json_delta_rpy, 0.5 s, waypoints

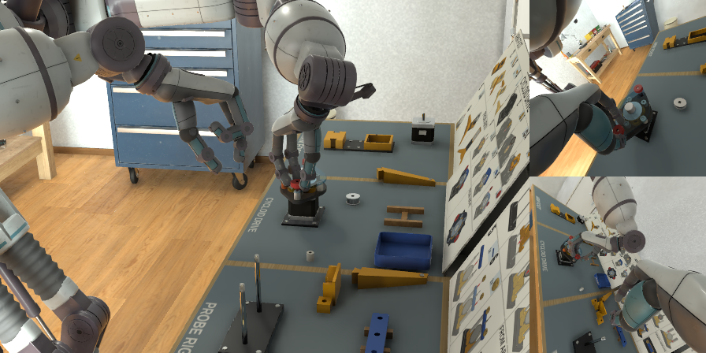R 618 -333 254, 32 -7 -95, 73 65 19, 10, tips 21 36 153, 24 79 155, 9 55 93. L 682 -64 112, 0 0 -100, 75 -66 0, 20, tips 21 -36 153, 34 -76 155, 9 -77 155. Base. Camera 950 -1467 691, -21 90 -37, 98 22 -4

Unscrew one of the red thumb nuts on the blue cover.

{"right": {"position": {"x": -0.3, "y": 0.1, "z": 0.4}, "thumb": {"thumb_x": 0.2, "thumb_y": 0.1, "thumb_z": 0.4}, "index": {"index_x": -0.1, "index_y": 0.3, "index_z": 0.1}, "middle": {"middle_x": 0.0, "middle_y": 0.0, "middle_z": -0.4}}, "left": {"position": {"x": -0.1, "y": 0.0, "z": -0.9}, "rotation": {"roll": 0.1, "pitch": -0.2, "yaw": 29.6}, "grip": 0.02, "thumb": {"thumb_x": 1.7, "thumb_y": -11.7, "thumb_z": -3.8}, "index": {"index_x": -1.0, "index_y": 3.0, "index_z": -2.0}, "middle": {"middle_x": 0.1, "middle_y": 3.4, "middle_z": -2.0}}}
